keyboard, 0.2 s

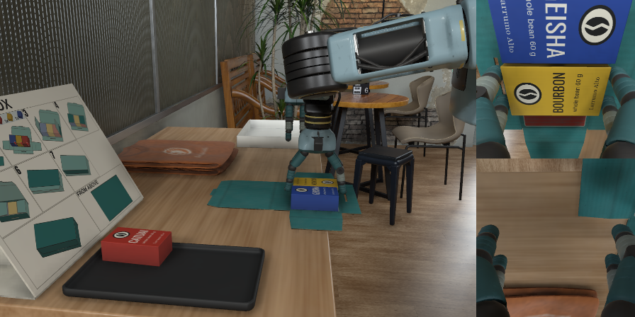R 160 247 1229, 0 100 0, -15 0 -99, 112, tips 19 -67 131, 19 66 131, -19 66 131, -19 -66 131. L 177 323 989, 0 100 0, -99 0 15, 107, tips 19 62 132, 19 -61 132, -19 -61 132, -19 61 133. Base. Camera 354, 0 25 97, 100 1 0

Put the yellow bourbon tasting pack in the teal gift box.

L> z5 thumb 0 2 -1 index 0 -1 -1 middle 0 -2 -1 ring 0 2 -1
